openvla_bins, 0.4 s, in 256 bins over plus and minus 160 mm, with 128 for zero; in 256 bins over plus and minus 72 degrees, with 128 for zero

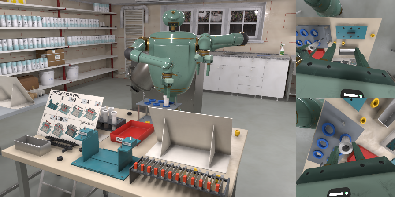R 126 -24 1711, -1 96 27, 33 26 -91, 41. L 357 -165 1648, -1 96 28, 79 18 -59, 58. Base. Camera 663, 1 -96 -27

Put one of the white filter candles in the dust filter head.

128 137 130 128 128 128 83 128 128 128 128 128 128 134 128 128 128
